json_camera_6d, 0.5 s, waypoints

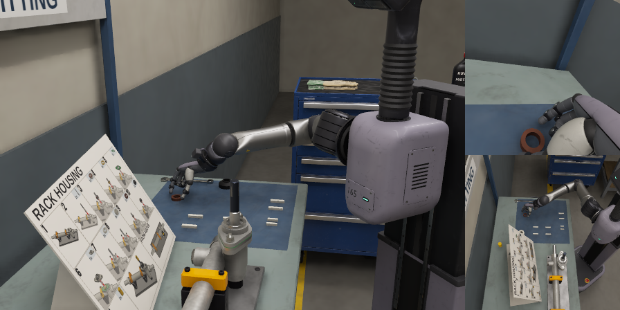R -160 109 1428, -39 92 -6, -66 -23 72, 28, tips 12 11 105, 13 67 106, 6 37 63, -8 33 55. Base. Camera 572, -1 -95 -31
{"arm": {"position": [-0.160, 0.109, 1.428], "rotation": [-0.645, -0.315, -0.696, -0.658, -0.233, 0.716], "gripper": 0.028, "thumb": [0.012, 0.011, 0.105], "index": [0.013, 0.067, 0.106], "middle": [0.006, 0.037, 0.063], "ring": [-0.008, 0.033, 0.055]}, "base": [0.000, 0.000, 0.000]}

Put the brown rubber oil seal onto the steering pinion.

{"arm": {"position": [-0.161, 0.118, 1.431], "rotation": [-0.645, -0.316, -0.695, -0.658, -0.233, 0.716], "gripper": 0.029, "thumb": [0.013, 0.011, 0.105], "index": [0.013, 0.067, 0.106], "middle": [0.006, 0.036, 0.062], "ring": [-0.008, 0.033, 0.056]}, "base": [0.000, 0.000, 0.000]}
